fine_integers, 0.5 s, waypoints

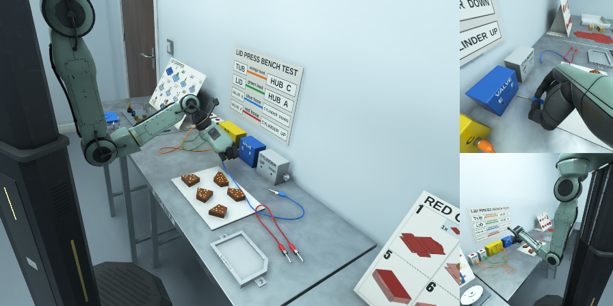R 461 -320 60, 50 -12 -86, -40 -91 -10, 0, tips 23 41 128, 25 67 131, 8 54 76, -14 52 67. Base. Camera -461 -766 641, 79 38 -49, 48 -88 8
46078,-32022,5973,29464,-6669,8289,6,2303,4105,12843,2460,6682,13068,838,5359,7602,-1384,5214,6728,0,0,0

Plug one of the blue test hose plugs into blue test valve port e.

48647,-30017,3293,28769,-8746,8157,47,2303,4855,12543,2627,5825,12624,838,5290,7652,-1382,5218,6720,24,1,-2
